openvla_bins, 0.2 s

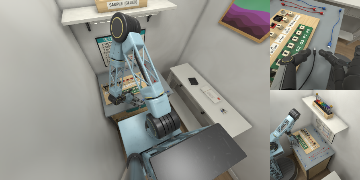R -8 64 941, 53 -1 85, 65 64 -40, 24, tips 0 -25 176, 30 125 156, 0 22 178, -30 125 157. Base. Camera 899, 0 -54 -84

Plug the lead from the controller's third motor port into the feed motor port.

131 134 141 135 130 117 41 128 128 128 128 128 128 128 128 128 128 128 128 128 128 128
